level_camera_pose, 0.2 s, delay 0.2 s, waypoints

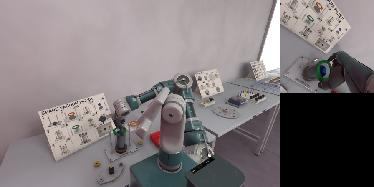R -128 502 699, 14 99 8, -51 0 86, 50, tips 15 2 124, 15 92 125, 6 44 74, -10 40 66, -21 39 60. Base. Camera 657, -1 37 93, 100 2 0
R468625425514599508449500586050t500500500i500500500m500500500r500500500l500500500 B500500500

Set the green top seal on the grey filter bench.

R468625425514599508449500586033t500514500i500488500m500500497r500500497l501500497
